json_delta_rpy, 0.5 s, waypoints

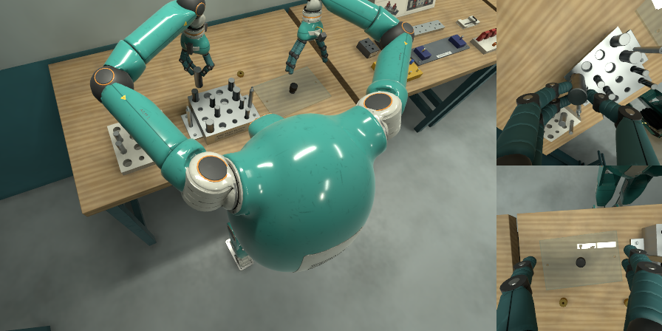R 372 -273 1047, -34 1 -94, 2 100 0, 126, tips 0 -75 146, 12 74 147, -12 74 147. L 471 101 1053, 0 0 -100, -72 -70 0, 18, tips 0 18 145, 12 -18 146, -12 -18 146. Base. Camera -211 302 1771, 37 -26 -89, -43 -90 8

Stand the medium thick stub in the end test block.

{"right": {"position": {"x": -0.2, "y": 0.2, "z": 0.0}, "rotation": {"roll": 0.1, "pitch": 0.0, "yaw": 0.0}, "middle": {"middle_x": 0.0, "middle_y": -0.1, "middle_z": 0.0}}, "left": {"position": {"x": -0.2, "y": -34.8, "z": -48.0}, "rotation": {"roll": -0.2, "pitch": -0.2, "yaw": 0.0}, "grip": 0.03, "thumb": {"thumb_x": 0.0, "thumb_y": -16.7, "thumb_z": -7.0}, "index": {"index_x": 0.0, "index_y": 12.8, "index_z": -4.1}, "middle": {"middle_x": 0.0, "middle_y": 13.7, "middle_z": -5.1}}}
